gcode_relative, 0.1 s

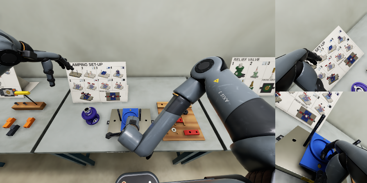R 381 20 50, 4 4 -100, 98 -20 3, 15, tips 18 26 109, 26 69 109, 6 45 63, -14 42 57. L 523 318 345, 0 0 -100, -98 22 0, 96, tips 17 13 122, 29 -106 123, 6 -107 125, -18 -107 121. Base. Head -4 47. Camera 131 -5 631, 68 -4 -73, -6 -100 0

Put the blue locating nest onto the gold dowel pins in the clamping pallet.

T1 G91 G1 X0.5 Y0.2 Z-2.1 A0.0 B-0.3 C-0.1 S0.3
